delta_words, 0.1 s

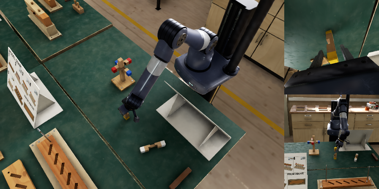R -97 1008 583, -27 91 32, -76 0 -65, 58. Base. Camera 1902, 0 83 56, 100 0 0

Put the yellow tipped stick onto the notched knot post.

R right 1 down 2 near 1 tipaway 6 tipleft 5 B500500500
